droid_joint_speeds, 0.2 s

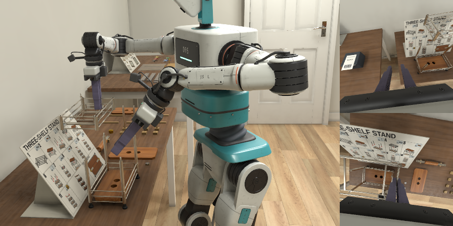R joints 85 47 -74 108 -90 103 -92, 441 -213 304, 1 0 -100, -47 -88 0, 4. L joints 113 77 -116 132 68 -49 37, 472 233 305, 57 -30 -76, -46 -89 0, 32. Torso joints 386. Base. Camera 690 1231 729, -34 -89 -31, -93 37 -4

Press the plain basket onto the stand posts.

[-0.11, -0.13, -0.04, 0.44, -0.03, -0.08, 0.56, 1.00, -0.01, -0.01, 0.00, -0.01, 0.00, 0.00, 0.00, 0.75, 0.001, 0.000, 0.000, 0.00]
